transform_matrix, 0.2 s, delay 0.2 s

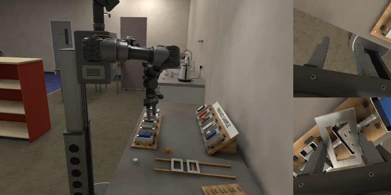R 366 -32 142, 5 -13 -99, -55 -83 7, 57. L 357 467 205, 0 0 -100, 2 -100 0, 45. Base. Camera 277 -1206 619, 4 96 -29, 100 -4 2
right matrix: 0.833 -0.550 0.055 0.366 -0.541 -0.832 -0.125 -0.032 0.114 0.075 -0.991 0.142; gripper: 0.057
left matrix: 1.000 0.016 -0.002 0.357 0.016 -1.000 0.001 0.467 -0.002 -0.001 -1.000 0.205; gripper: 0.045
base: 0.000 0.000 0.000

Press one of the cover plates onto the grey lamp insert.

right matrix: 0.956 -0.284 0.072 0.355 -0.271 -0.950 -0.154 0.055 0.112 0.128 -0.986 0.136; gripper: 0.046
left matrix: 1.000 0.016 -0.001 0.357 0.016 -1.000 -0.001 0.467 -0.001 0.001 -1.000 0.205
